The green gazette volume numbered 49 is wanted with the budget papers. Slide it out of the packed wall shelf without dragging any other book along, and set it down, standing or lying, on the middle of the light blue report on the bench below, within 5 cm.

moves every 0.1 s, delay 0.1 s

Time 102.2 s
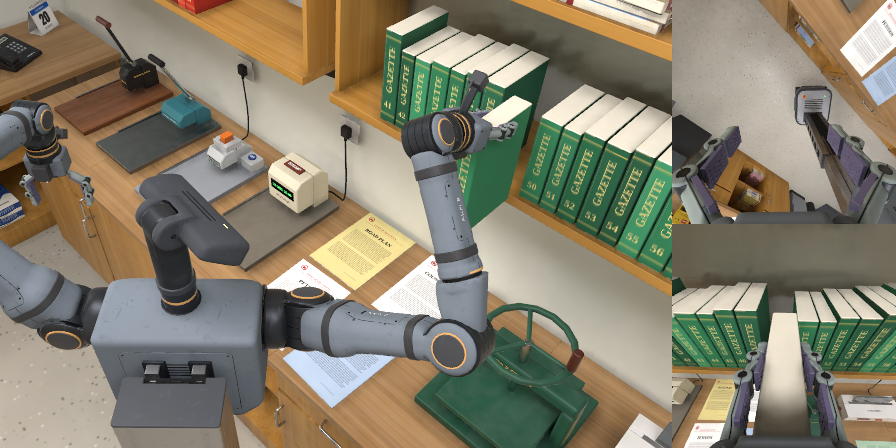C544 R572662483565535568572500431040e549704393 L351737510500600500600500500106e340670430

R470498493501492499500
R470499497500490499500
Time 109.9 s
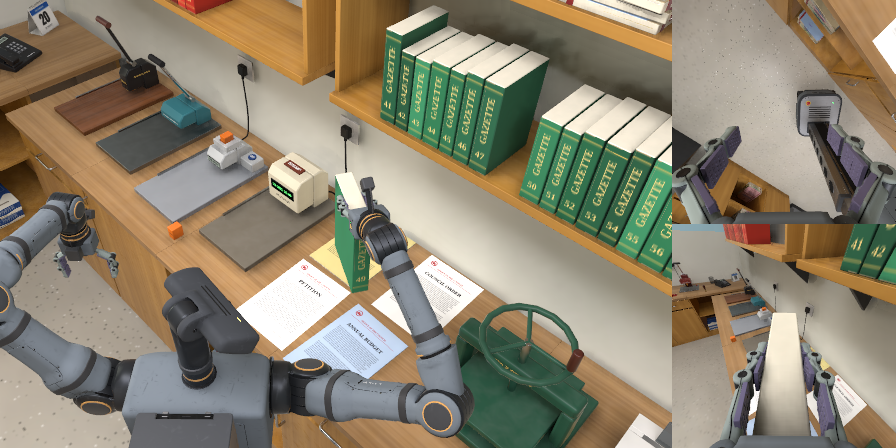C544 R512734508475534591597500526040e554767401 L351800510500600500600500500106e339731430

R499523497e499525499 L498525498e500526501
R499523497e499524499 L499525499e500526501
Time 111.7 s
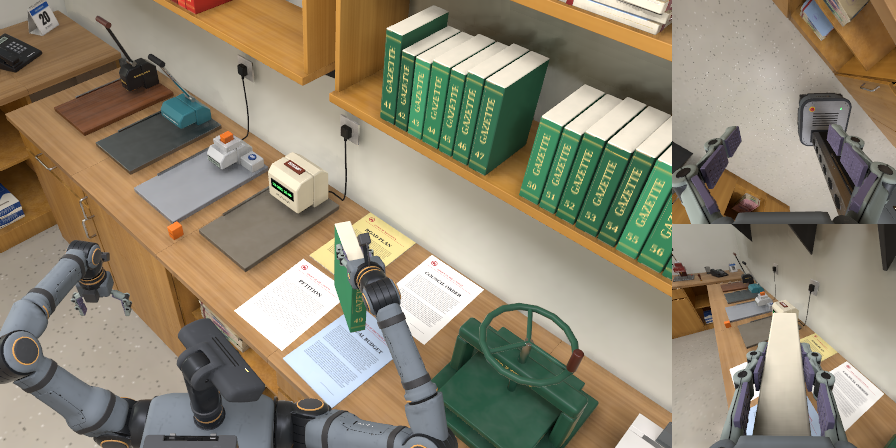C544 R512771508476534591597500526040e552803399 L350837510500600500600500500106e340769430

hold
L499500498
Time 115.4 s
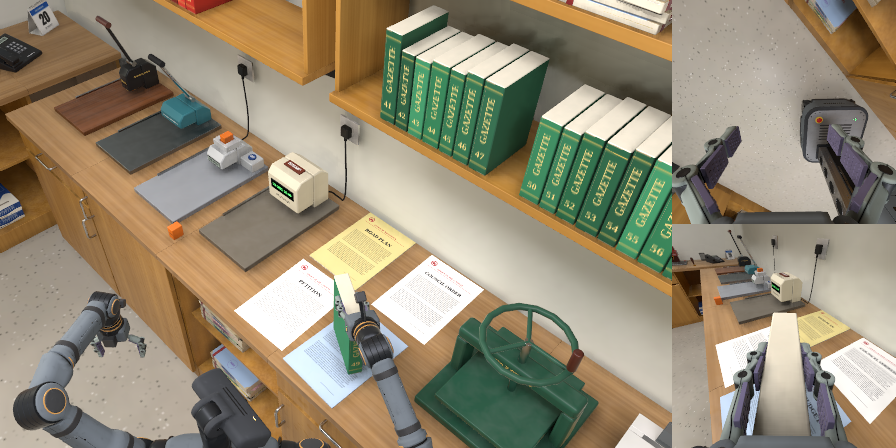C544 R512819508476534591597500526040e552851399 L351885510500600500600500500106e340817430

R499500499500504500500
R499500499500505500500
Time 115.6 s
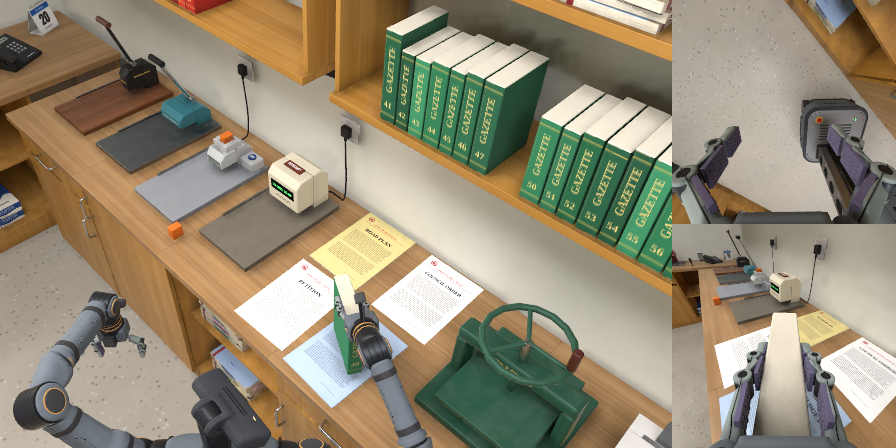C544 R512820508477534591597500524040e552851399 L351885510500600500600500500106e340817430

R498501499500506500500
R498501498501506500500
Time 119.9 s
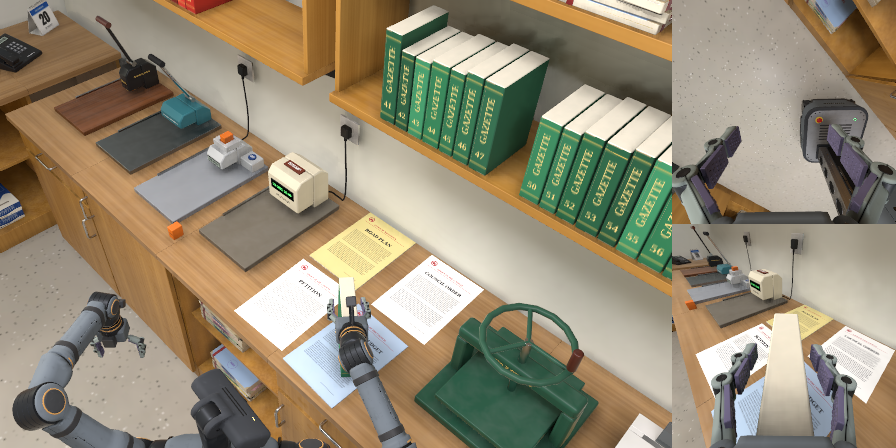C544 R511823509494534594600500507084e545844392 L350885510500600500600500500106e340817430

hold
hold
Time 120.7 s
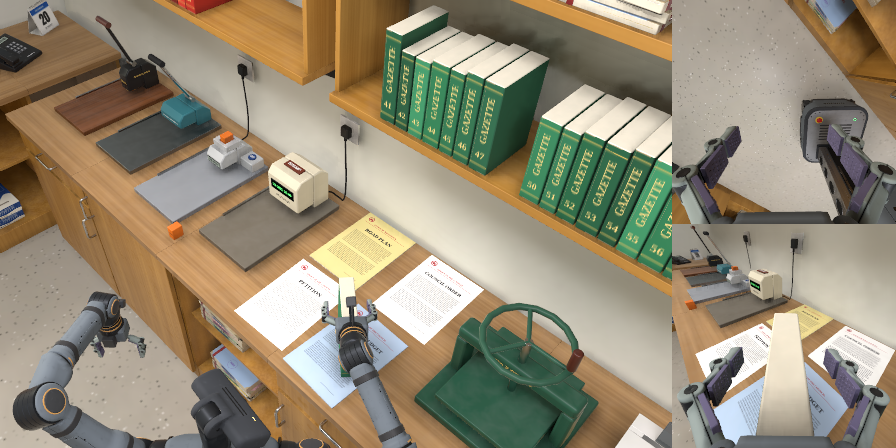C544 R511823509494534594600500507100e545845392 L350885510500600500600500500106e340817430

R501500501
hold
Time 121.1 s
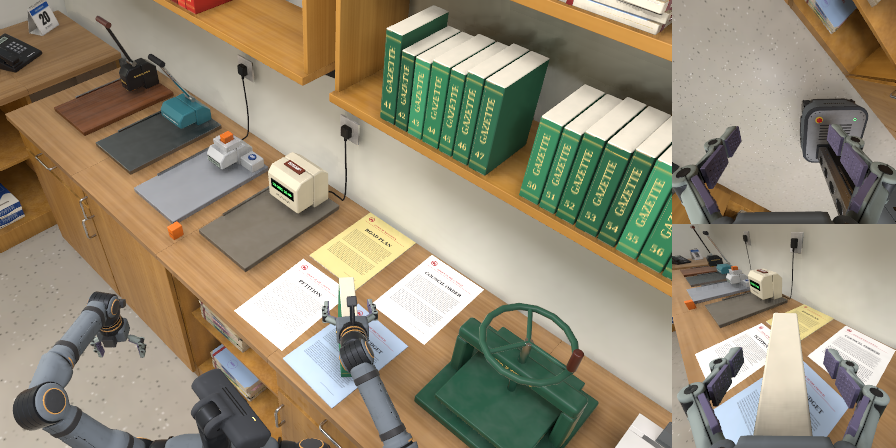C544 R512824509494534594600500507100e546845393 L350885510500600500600500500106e340817430

R500498498
R500495498e502499501 L500496499e500497500
R500490499e502494502 L500491499e500491500
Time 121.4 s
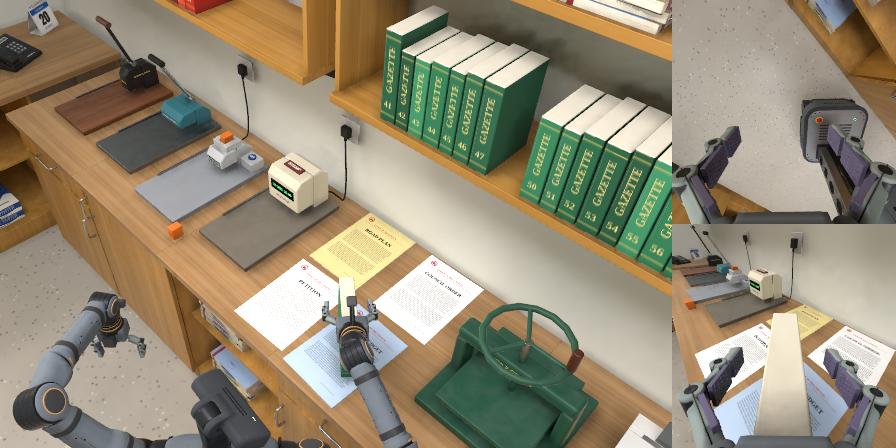C544 R512823509494534594600500507100e545845393 L350885510500600500600500500106e340817430

R500484499e503487502 L500484499e500484500
R500478499e501479501 L500478499e500478500
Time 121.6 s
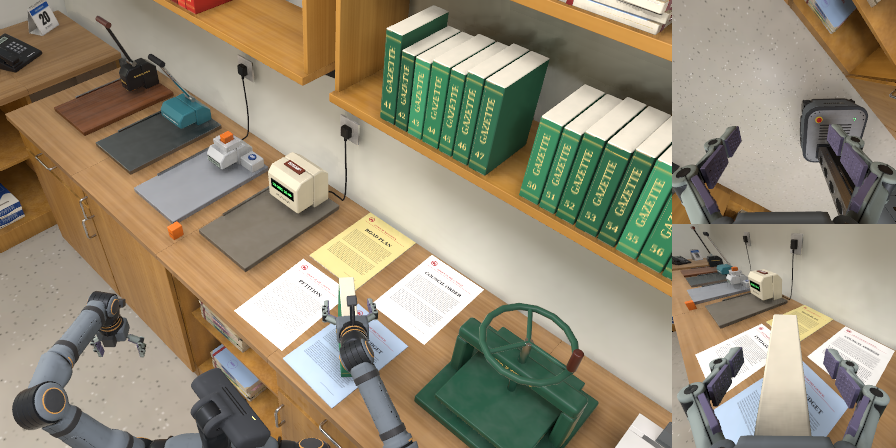C544 R512822509494534594600500507100e546843393 L350883510500600500600500500106e340815430

R499472499e498472499 L500472499e501474500
R499467499e493465496 L500467499e503471500
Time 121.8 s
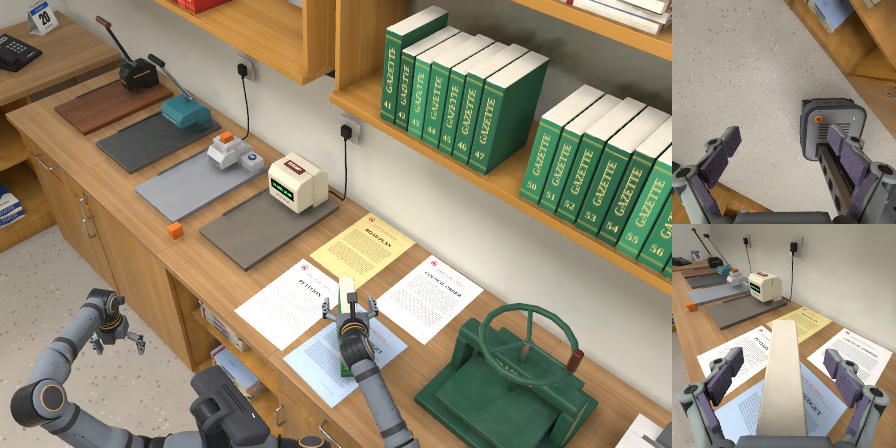C544 R512818509494534594600500507100e546838393 L350879510500600500600500500106e340810430

R500465499e491464495 L500465499e503470500
R500467499e493466496 L499467500e503471500
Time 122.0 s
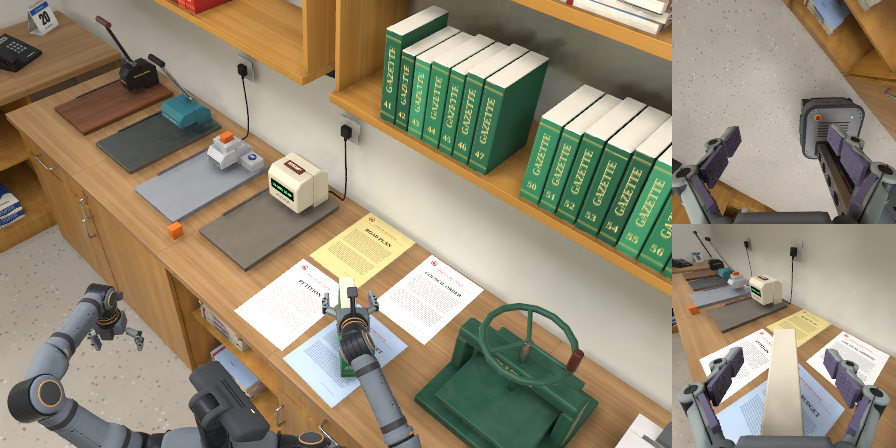C544 R512812509494534594600500507100e544832392 L351873510500600500600500500106e340805430

R500470499e497471499 L499470499e501473500
R499473499e502475501 L500474499e500474501
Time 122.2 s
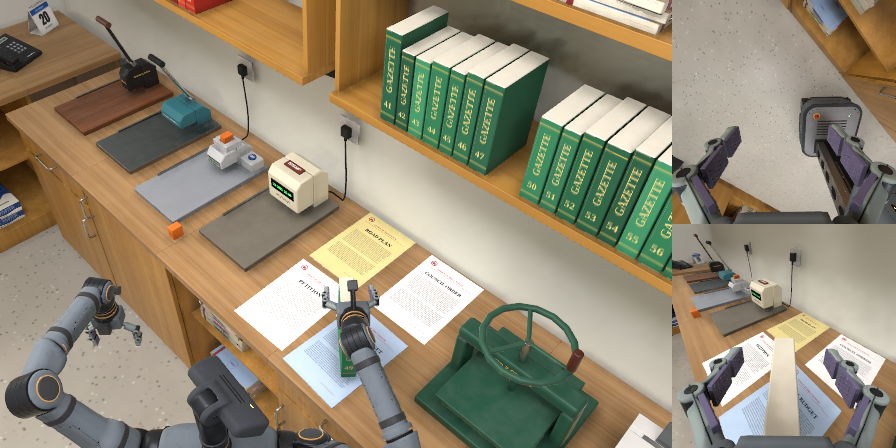C544 R512806509494534594600500507100e543826391 L350868510500600500600500500106e341800430

R500472499e501474501 L500473499e500473500
R500471499e501474501 L500472499e500473500
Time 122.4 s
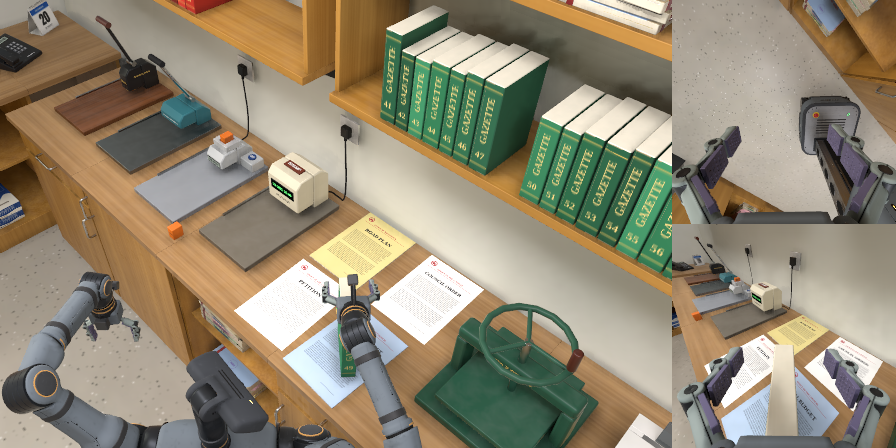C544 R512802509494534594600500507100e543822391 L350863510500600500600500500106e340795430

R500471499e500473500 L500471499e500473500
R499472499e501474501 L500472499e500473500
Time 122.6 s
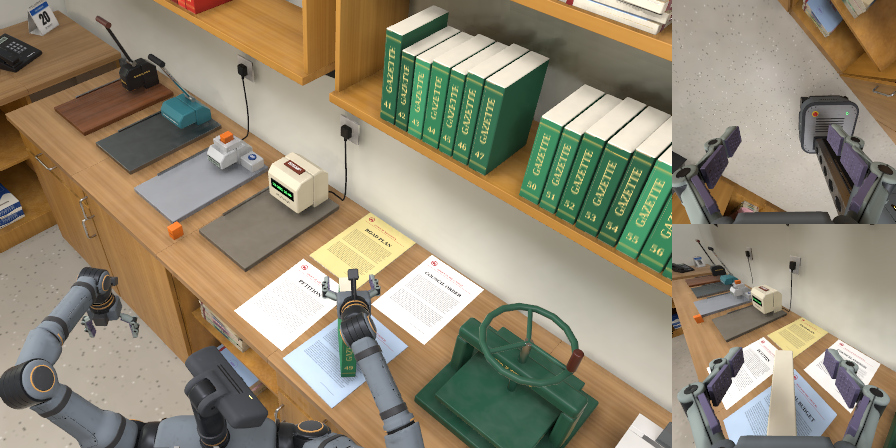C544 R512797509494534594600500507100e543817391 L350858510500600500600500500106e341790430

R499472499e500473500 L500472499e500473500
R500473499e502474501 L500473499e500473501
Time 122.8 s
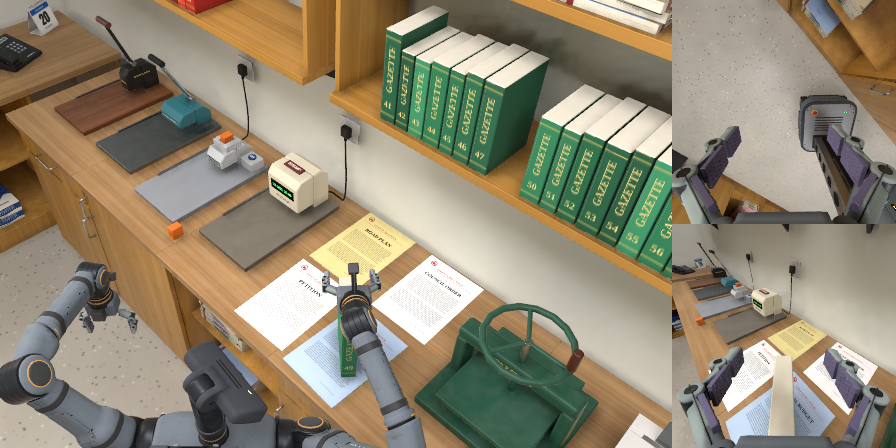C544 R512792509494534594600500507100e543812391 L350853510500600500600500500106e341785430

R500473499e502475501 L500473499e500474500
R500472499e501474501 L500473499e500474500
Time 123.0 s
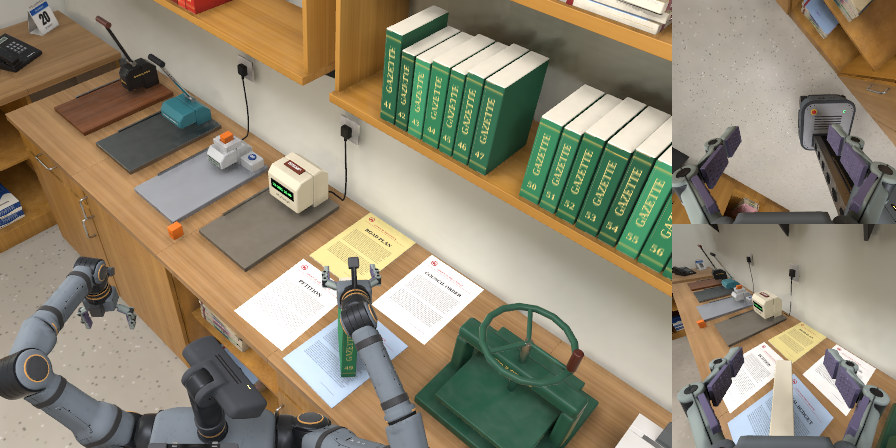C544 R512787509494534594600500507100e544807391 L350849510500600500600500500106e340781430

R500471499e499473500 L500472499e500473500
R500472499e500473500 L499472499e500473500
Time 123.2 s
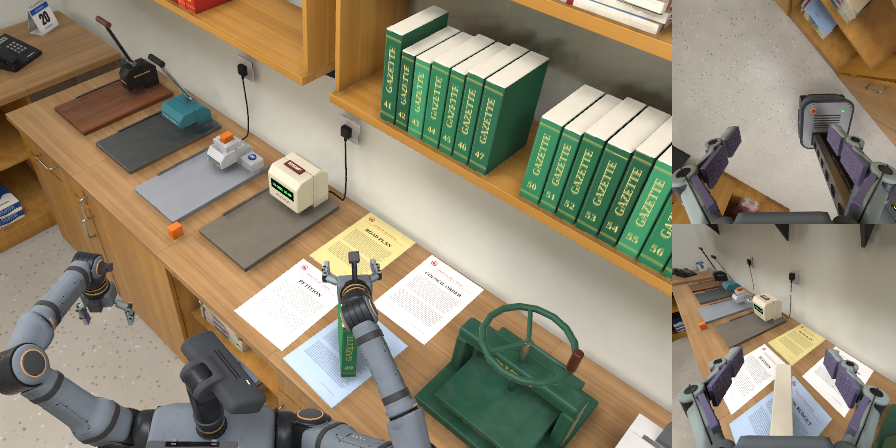C544 R512782509494534594600500507100e543802391 L350844510500600500600500500106e340776430

R499475499e505478503 L499475499e499474501
R499480499e511485507 L500480499e497477502
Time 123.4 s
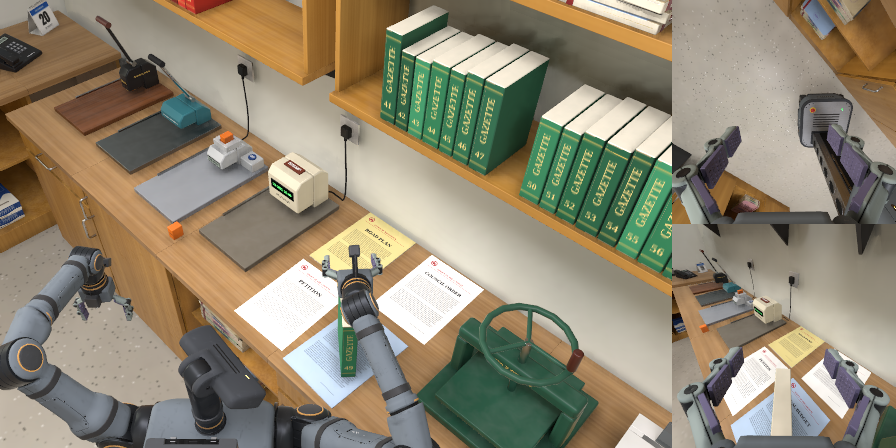C544 R512778509494534594600500507100e544798392 L350839510500600500600500500106e340771430

R500487499 L500487499
hold
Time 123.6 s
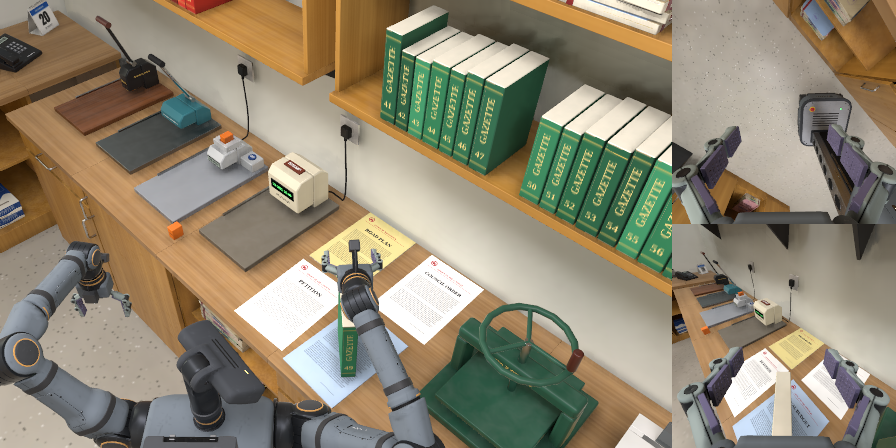C544 R512774509494534594600500507100e546796393 L350836510500600500600500500106e340768430

hold
L500498499
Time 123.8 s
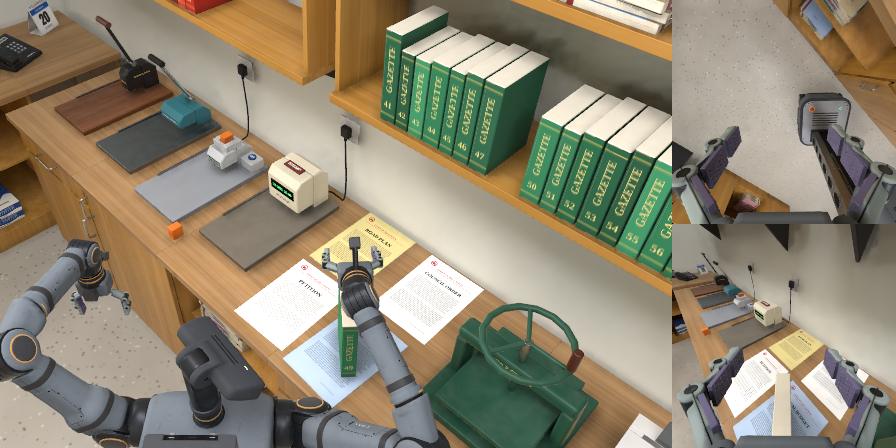C544 R512774509494534594600500507100e546795393 L350835510500600500600500500106e339768430

hold
hold
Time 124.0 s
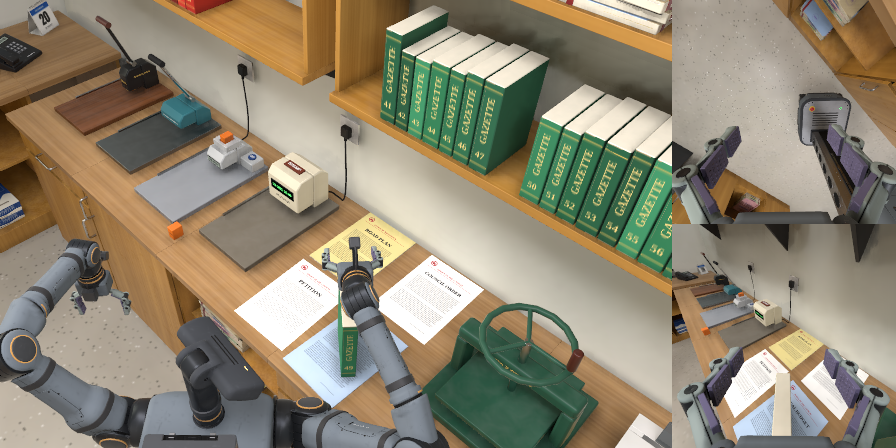C544 R512774509494534594600500507100e545795393 L350835510500600500600500500106e340767430

hold
hold
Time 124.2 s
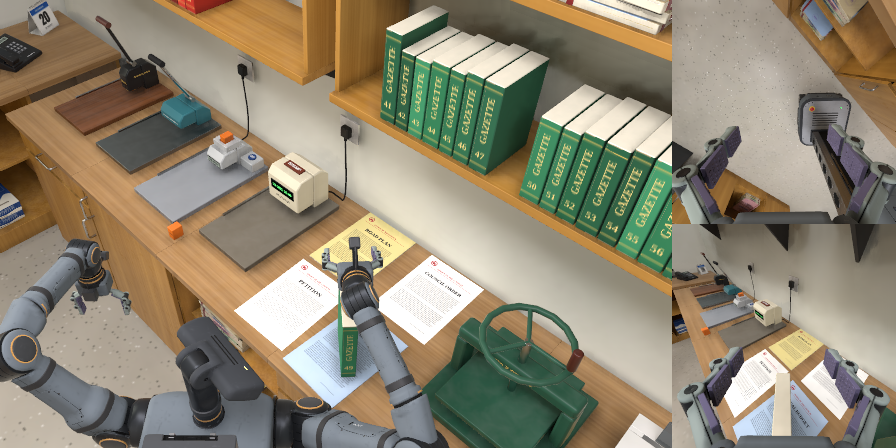C544 R512774509494534594600500507100e545795393 L350835510500600500600500500106e340767430

hold
hold
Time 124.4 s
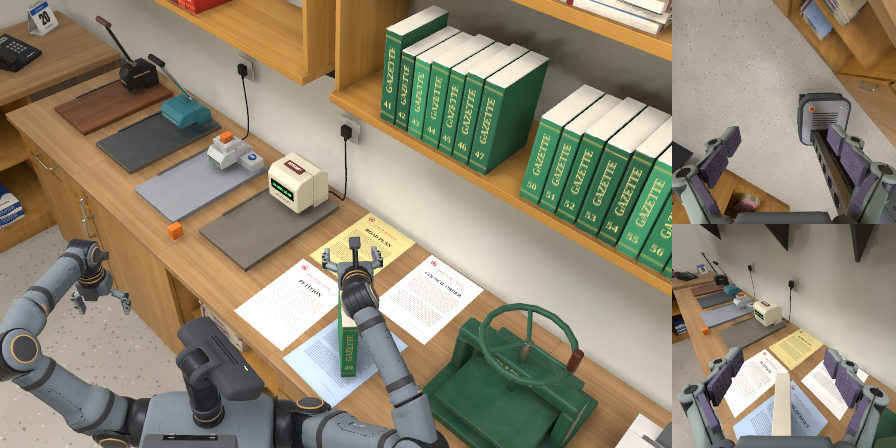C544 R512774509494534594600500507100e545795393 L350835510500600500600500500106e340767430

hold
hold
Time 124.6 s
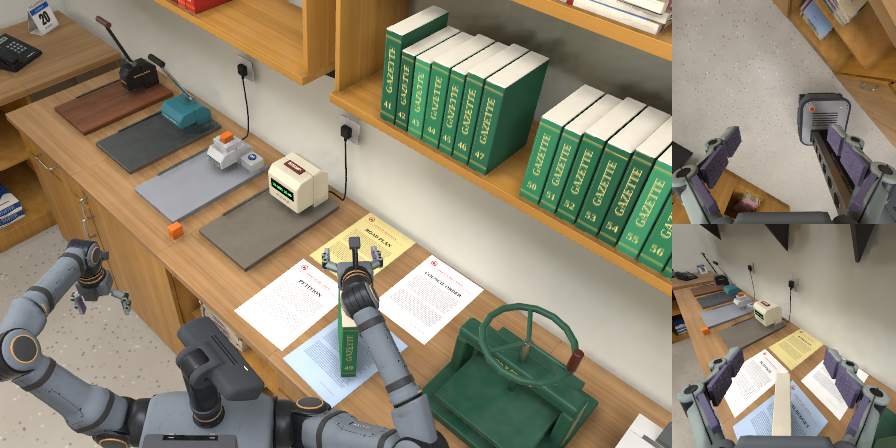C544 R512774509494534594600500507100e545795393 L350835510500600500600500500106e340767430

hold
hold
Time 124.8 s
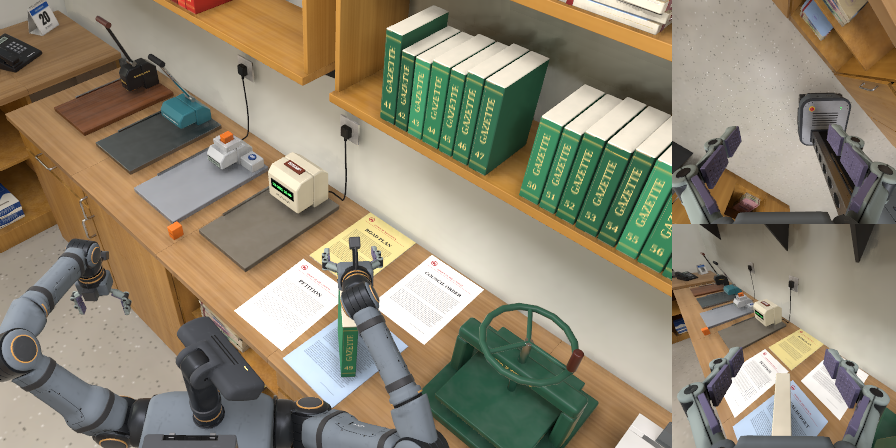C544 R512774509494534594600500507100e545795393 L350835510500600500600500500106e340767430

done
